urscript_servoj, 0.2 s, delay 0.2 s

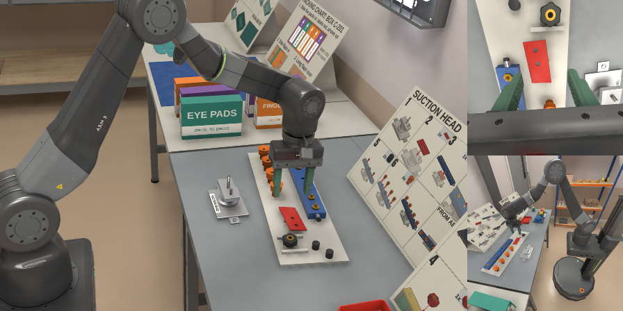R joints -15 45 72 0 64 -71, 624 87 108, -1 0 -100, -100 7 1, 59. Torso joints 476. Base. Camera 226 -861 809, 22 83 -52, 97 -24 4
servoj([-0.2659, 0.7791, 1.2526, 0.0032, 1.1138, -1.2388])
rq_move(117)
set_torso([0.476])
set_base([0.000, 0.000, 0.0000])

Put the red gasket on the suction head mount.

servoj([-0.2334, 0.8593, 1.2006, 0.0023, 1.0781, -1.3234])
